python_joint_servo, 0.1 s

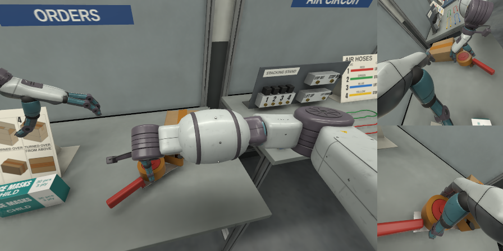R joints 110 20 -93 117 41 -85 85, 615 155 76, 0 0 -100, 97 26 0, 106, tips 21 -9 153, 29 121 156, 6 114 156. L joints 116 83 -74 111 111 -67 -29, 623 407 265, 0 0 -100, -58 82 0, 119, tips 21 44 130, 30 -160 131, 6 -161 131. Torso joints 383. Base. Head 0 38. Camera 239 0 565, 79 0 -62, 0 -100 0
right.servo_j([1.920, 0.342, -1.621, 2.047, 0.714, -1.481, 1.488])
right.gripper.move(0.106)
right.move_thumb(0.021, -0.009, 0.153)
right.move_index(0.029, 0.121, 0.156)
right.move_middle(0.006, 0.114, 0.156)
left.servo_j([2.029, 1.454, -1.299, 1.932, 1.931, -1.178, -0.508])
left.gripper.move(0.119)
left.move_thumb(0.021, 0.044, 0.130)
left.move_index(0.030, -0.160, 0.131)
left.move_middle(0.006, -0.161, 0.131)
torso.move(0.383)
base.move(0.000, 0.000, 0.000)
head.move(-0.002, 0.663)

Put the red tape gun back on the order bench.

right.servo_j([1.917, 0.342, -1.622, 2.045, 0.712, -1.479, 1.487])
right.gripper.move(0.091)
right.move_thumb(0.020, 0.022, 0.157)
right.move_index(0.028, 0.111, 0.157)
right.move_middle(0.007, 0.104, 0.155)
left.move_middle(0.006, -0.161, 0.132)
head.move(0.000, 0.663)
